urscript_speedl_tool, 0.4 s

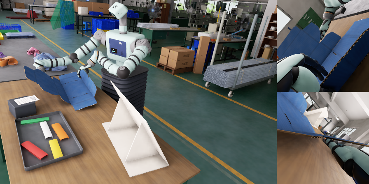R -652 648 1444, 22 90 -37, 48 -43 -77, 25, tips 46 87 63, 22 121 81, 4 129 85. L -377 571 1484, -6 100 -3, 90 7 42, 29, tips 13 -15 104, 17 -58 105, 4 -57 105. Base. Camera 1462, 4 40 91, 100 -10 0

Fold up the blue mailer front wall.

speedl(in_tool([0.000, 0.000, 0.000, 0.00, 0.00, 0.00]), a=5) # right
rq_move(172) # right
set_thumb([0.003, -0.001, -0.001]) # right
set_index([0.000, 0.000, 0.000]) # right
set_middle([0.000, 0.000, 0.000]) # right
speedl(in_tool([0.002, 0.016, 0.005, 0.00, 0.00, 0.00]), a=5) # left
rq_move(183) # left
set_thumb([0.000, 0.005, 0.003]) # left
set_index([0.000, 0.019, 0.000]) # left
set_middle([0.001, 0.015, 0.000]) # left
set_base([0.000, 0.000, 0.000])
